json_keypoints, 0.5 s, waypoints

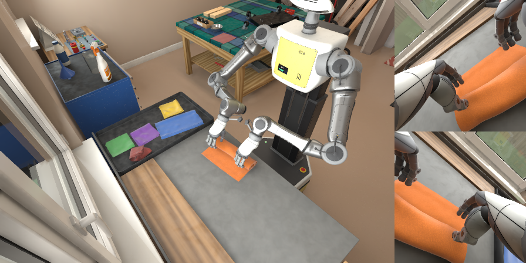R 585 -58 65, -4 0 -100, 99 10 -4, 42, tips 14 21 134, 25 80 135, 7 80 135, -11 80 131. L 557 114 63, -4 0 -100, -99 -10 4, 42, tips 14 -22 134, 25 -80 136, 6 -80 135, -11 -80 132. Base. Camera 1135 614 1061, -37 -59 -72, -81 59 -7
{"right": {"points": [589.7, -58.0, 184.5, 553.8, -61.4, 66.0, 615.5, -54.9, 63.4], "thumb": [13.8, 21.5, 133.6], "index": [24.6, 79.5, 135.0], "middle": [6.5, 80.0, 135.2], "ring": [-11.5, 80.3, 131.4]}, "left": {"points": [561.8, 114.7, 183.1, 526.6, 111.1, 64.4, 588.0, 117.5, 62.0], "thumb": [13.8, -21.8, 134.3], "index": [24.6, -79.6, 135.6], "middle": [6.4, -79.9, 135.2], "ring": [-11.3, -79.9, 131.6]}, "base": [0.0, 0.0, 0.000]}

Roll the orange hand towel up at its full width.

{"right": {"points": [528.4, -64.0, 182.2, 503.6, -65.8, 60.8, 565.5, -59.6, 64.1], "thumb": [13.4, 21.6, 133.6]}, "left": {"points": [504.2, 107.4, 180.0, 479.8, 105.3, 58.5, 541.4, 111.5, 61.8], "thumb": [13.7, -21.9, 134.3], "index": [24.6, -79.2, 135.5]}, "base": [-0.2, 0.1, 0.000]}
